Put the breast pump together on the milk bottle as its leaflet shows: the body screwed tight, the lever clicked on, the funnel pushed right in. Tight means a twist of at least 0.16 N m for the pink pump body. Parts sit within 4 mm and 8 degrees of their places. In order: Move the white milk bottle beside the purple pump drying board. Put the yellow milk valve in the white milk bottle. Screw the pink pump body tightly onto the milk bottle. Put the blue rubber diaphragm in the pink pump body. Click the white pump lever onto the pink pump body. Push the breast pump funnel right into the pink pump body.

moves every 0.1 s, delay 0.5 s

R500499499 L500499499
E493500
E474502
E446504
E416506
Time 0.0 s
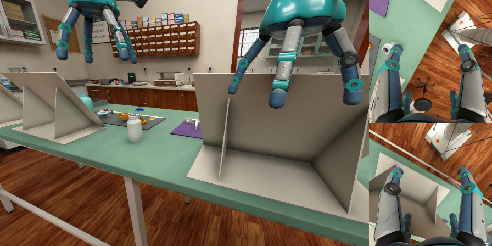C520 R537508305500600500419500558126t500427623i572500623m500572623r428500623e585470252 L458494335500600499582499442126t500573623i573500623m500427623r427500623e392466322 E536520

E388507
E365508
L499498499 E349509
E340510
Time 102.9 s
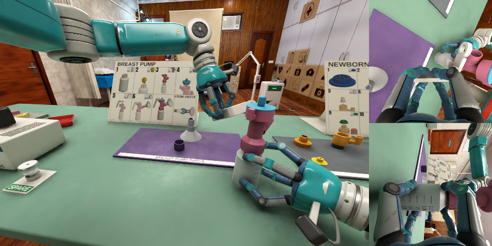C523 R537550312430506572548429552064t500457622i535500623m500535623r459500622e581547202 L526531340535583457583451474011t500512622i512500622m500487622r488500623e439489338 E536523

Ri477506492m507477492r520508496 L496494458465497492500
Ri477506493m507477492r519508496 L496503464476498495500
Ri477506493m507477492r519508496 L498512473490499498500
Ri477506492m507477492r519508496 L500510485
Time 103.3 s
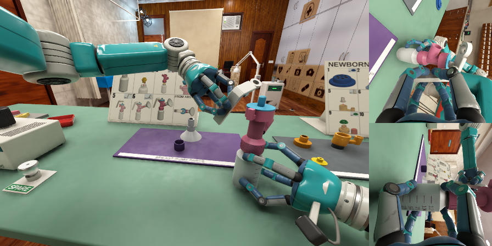C523 R537550312430506572548429552064t500457622i535500623m500534623r459500622e581547202 L524522325557544431574436521011t500512622i512500622m500487622r488500623e427501334 E536523

Ri477506492m507477492r519508496 L500503495
Ri477506492m507477492r520508496 L499499499500501500500
Ri477506493m507477492r519508496
Ri477506493m507477492r519508496
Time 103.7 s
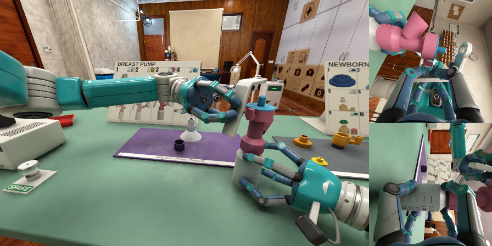C523 R537550312431506572548429552064t500457622i535500623m500534623r459500622e581547202 L523520308565502424565447554011t500512622i512500622m500487622r488500623e420517325 E536523

Ri477506493m507477492r519508496 L500499499
Ri477506493m507477492r520508496 L501500499501500499500
Ri477506493m507477492r520508496 L502501500501500498500
Ri477506493m507477492r520508496 L502502500
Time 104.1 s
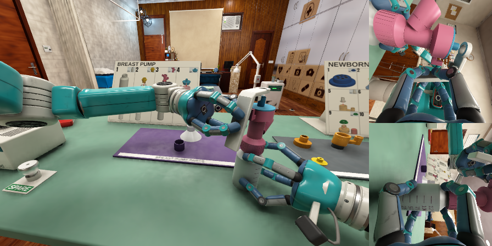C523 R537550312430506572548429552064t500457622i535500623m500534623r459500622e581547202 L523523305564499423565448555011t500512622i512500622m500487622r488500623e420520323 E536523

Ri477506493m507477492r519508496 L501503500
Ri477506493m507477492r519508496 L500504499
Ri477506492m507477492r519508496 L500505499
Ri477506493m507477492r519508496 L500505500
Ri477506492m507477492r519508496 L500504500
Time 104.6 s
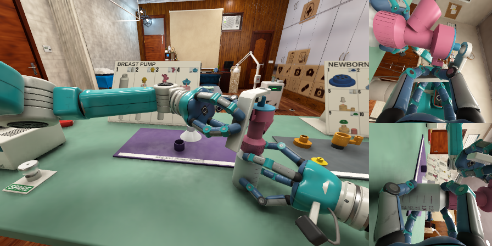C523 R537550312431506572548429552064t500457622i535500623m500534623r459500622e581547202 L523523305564499423564446554011t500512622i512500622m500487622r488500623e420521323 E536523

Ri477506493m507477492r519508496 L499503499
Ri477506493m507477492r520508496 L499503499
Ri477506492m507477492r520508496 L500503500
Ri477506493m507476492r519508496 L500503500
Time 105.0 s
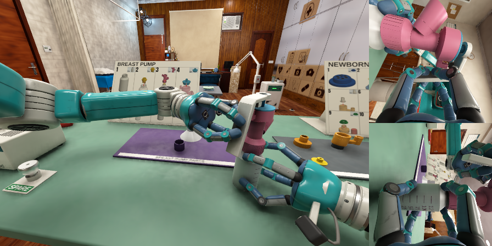C523 R537550312431506572548429552064t500457622i535500623m500534623r459500622e581547202 L524526305564499423564446554011t500512622i512500622m500487622r488500623e421522322 E536523

Ri477506493m507476492r519508496
Ri477506493m507477492r520508496 L500501500
Ri477506492m507478492r520508496 L500501500
Ri477506492m507477492r520508496
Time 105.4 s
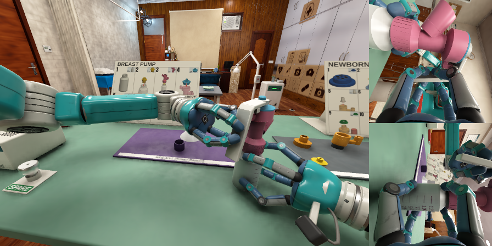C523 R537550312431506572548429552064t500457622i535500623m500534623r459500622e581547202 L524528305564499423564446554011t500512622i512500622m500487622r488500623e421523322 E536523

Ri477506493m507477492r520508496
Ri478506493m507477492r520508496 L500500500t500485490i477501485m500522486
Ri478506493m507477492r520508496 L500497500
Ri477506493m507477492r519508496 L500495500
Ri477506493m507477492r519508496
Ri477506492m507478492r519508496
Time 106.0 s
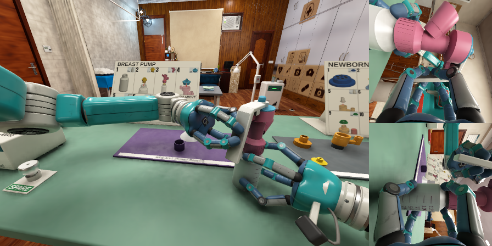C523 R537550312431506572548429552064t500457622i535500623m500534623r459500622e581547202 L524529305564498423564446554011t500512622i511500622m500487622r488500623e422523321 E536523

Ri477506492m507478492r519508496
Ri477506492m507477492r519508496
Ri477506493m507477492r519508496
Ri478506493m507478492r519508496
Ri478506493m507478493r519508496
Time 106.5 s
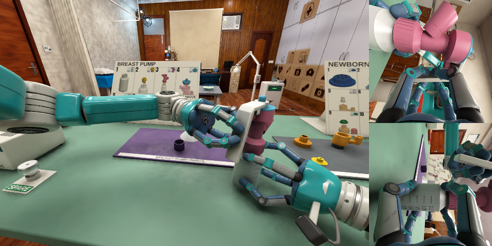C523 R537550312430506572548430552064t500457622i535500623m500534623r459500622e581547202 L524528305564499423564446554011t500512622i512500622m500487622r488500623e421523322 E536523

Ri477506492m507478492r519508495
Ri477506492m507477492r519508496 L500499499500500500500
Ri477506493m507477492r519508496
Ri478506493m507478492r519508496
Ri478506493m507478492r519508496 L499498500
Ri478506493m507477492r519508496 L500499499
Ri477506493m507477492r519508496 L500499499
Ri478506493m507477492r519508496
Ri478506493m507477492r519508496
Ri478506493m507477492r519508496 Lt500488493i482501490m500517490r519501489
Ri478506493m507477492r519508496 L500497500t500496498i494500497m500506497r507500497
Ri478506493m507477492r519508496 L500496500501500499500t500501500i501500500m500499500r499500500
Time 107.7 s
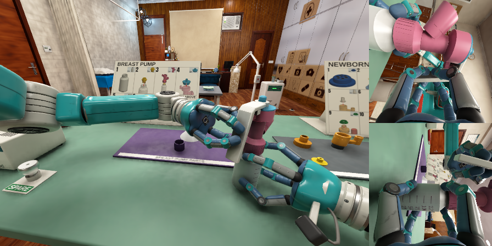C523 R537550312430505572548430552064t500457622i535500623m500534623r459500622e581547202 L524528304564499423565446554011t500512622i511500622m500487622r488500623e422523322 E536523

Ri477506493m507478493r519508496 Lt500502500i502500500m500498500r498500500
Ri478506493m507478493r519508496 L499497499500500500500t500503500i503500500m500497500r497500500
Ri478506493m507478493r519508496 Lt500504500i504500500m500496500r496500500
Ri478506493m507477492r519508496 L497498502t500509500i510500500m500492500r490500500
Ri477506493m507476492r519508496 L488499515t500510501
Ri477506493m507477492r519508496 L478500530502500502500i506500500r494500500
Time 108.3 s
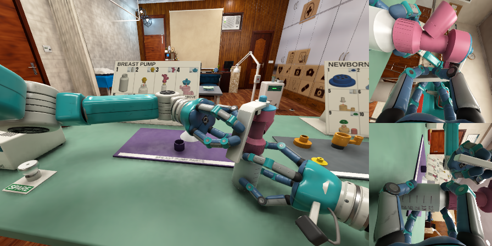C523 R537550312430505572548430552064t500457622i535500623m500534623r459500622e581547202 L524528305564499423564446554015t500513622i513500623m500485623r486500623e421523322 E536523

Ri477506493m507477492r519508496 L478500539510500510500t500502500
Ri477506493m507477492r519508496 L485500543519500518500t500499500
Ri477506493m507477492r519508496 L490501543525499524500
Ri477506493m507477492r519508496 L493502541527499527500
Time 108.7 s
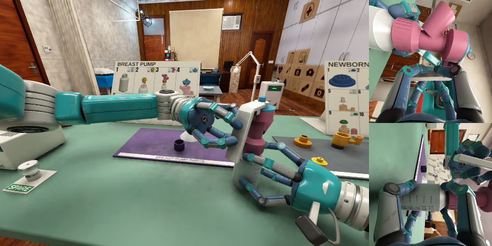C523 R537550312430505572548430552064t500457622i535500623m500534623r459500622e581547202 L523528306564499423564446554026t500520622i519500623m500480622r480500623e421523322 E536523

Ri477506492m507477491r519508495 L494502540528498527500
Ri477506492m507477491r519508495 L495502540528498527500
Ri478506493m507477492r519508496 L495502538528498526500
Ri477506492m507478492r519508496 L495503537529497526500
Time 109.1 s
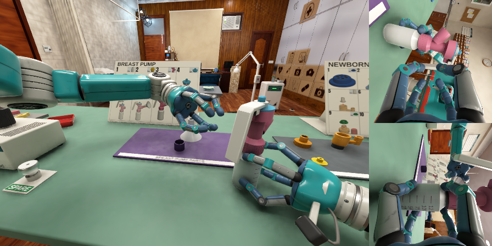C523 R537550312430506572548429552064t500457622i535500623m500534623r459500622e581547202 L515530323562527426574450544034t500524623i523500623m500477623r476500623e418512328 E536523

Ri477506492m507478492r519508496 L494504536530497526500
Ri477506492m507478492r519508496 L495505536529497524500
Ri477506492m507477492r519508496 L495506539523497519500
Ri477506493m507477492r519508496 L495506539516498513500
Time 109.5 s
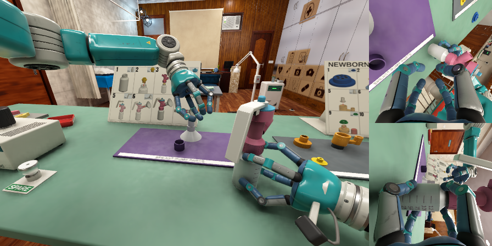C523 R537550312430506572548429552064t500457622i535500623m500534623r459500622e581547202 L511532342542576449591469528034t500523623i523500623m500476623r476500623e423492336 E536523

Ri477506492m507477492r519508496 L496503525508500507500
Ri477506492m507478492r519508496
Ri477506492m507477492r519508496 L500499500501500500500
Ri477506492m507477492r519508496
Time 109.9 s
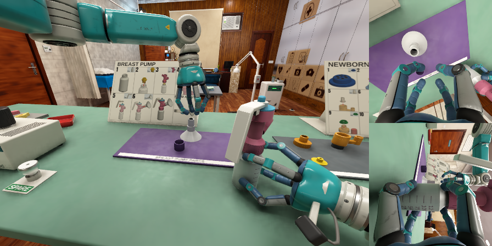C523 R537550312430506572548429552064t500457622i535500623m500534623r459500622e581547202 L508536360510599489597493525034t500523623i523500623m500476623r476500623e434480339 E536523

Rt500510499i482505495m505482495r515503498 L500501498t500505500i505500500m500495500r495500500
Rt500503500i494502499m502494499r505502500 L500510498t500506500i506500500m500494500r494500500
Rt500499500i501500500m500501500r499500500 L500521498i506500500
Rt500498500i502500500m500502500r498500500 L501523498t500503500
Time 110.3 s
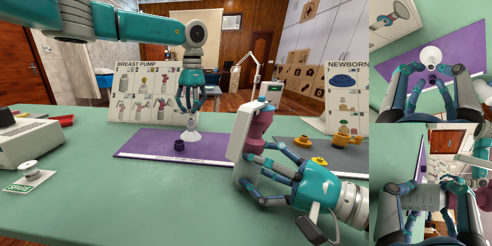C523 R537550312430506572548429552064t500457622i535500623m500534623r459500622e581547202 L507537369501600499597499525034t500523623i523500623m500476623r476500623e441478339 E536523

Rt500497500i503500500m500503500r497500500 L500519498
Rt500496500i503500500m500503500r496500500 L499511499
Rt500488500i518500500m500518500r487500500
Rt500488500i518500500m500518500r487500500
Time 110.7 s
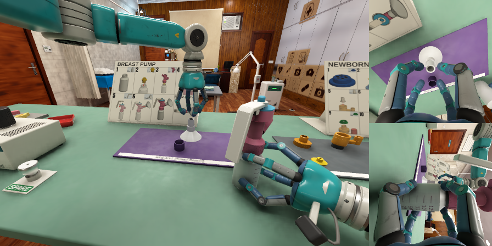C523 R537550312431506572548429552065t500456623i536500623m500535623r458500623e581547202 L507541369501600500597499526042t500528623i527500623m500472623r472500623e441479339 E536523

Rt500494500i514500499r492500500
Rr497500500
R502497497 Lt500496500i496500500m500503500r504500500
R515496485 Lt500489500i489500500m500511500r512500500
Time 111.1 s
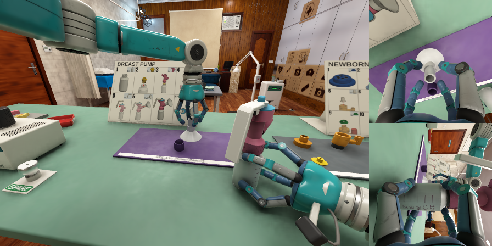C523 R537550312431506572548430552073t500452623i539500623m500539623r455500623e581547202 L507548368501600500597499526046t500530623i530500623m500471623r471500623e441484339 E536523

R529492474 Lt500489500i489500500
R537480479502498503500 Lt500488500i488500500m500511500r512500500
R538466493505495506500 Lt500488500i488500500m500511500r512500500
R537457507508492510500 Lt500498499i497500499m500502499r503500499
